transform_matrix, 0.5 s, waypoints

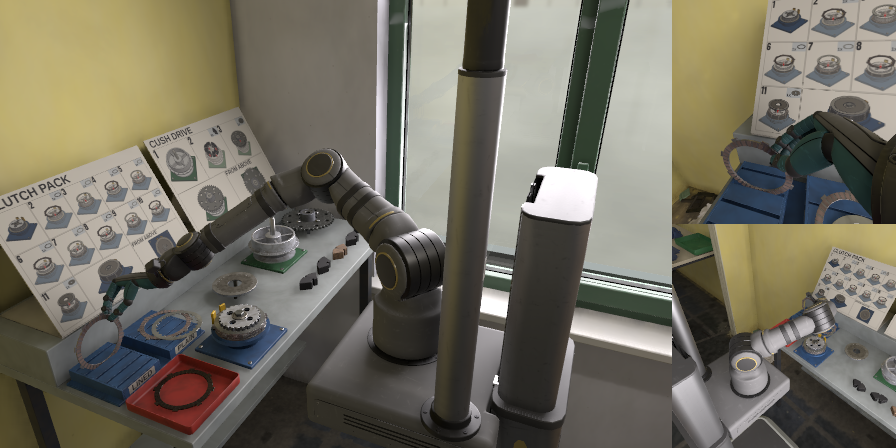R 643 157 117, 14 70 -70, 99 -12 8, 0, tips 13 33 104, 20 44 105, 5 44 105. Base. Camera -181 780 744, 40 -81 -42, -90 -43 -2
matrix: 0.029 0.990 0.141 0.643 0.702 -0.121 0.702 0.157 0.712 0.079 -0.698 0.117; gripper: 0.000; thumb: 0.013 0.033 0.104; index: 0.020 0.044 0.105; middle: 0.005 0.044 0.105
base: 0.000 0.000 0.000

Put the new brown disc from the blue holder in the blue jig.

matrix: 0.029 0.989 0.142 0.644 0.702 -0.121 0.702 0.156 0.712 0.079 -0.698 0.144; thumb: 0.014 0.040 0.101; index: 0.020 0.042 0.104; middle: 0.005 0.041 0.103
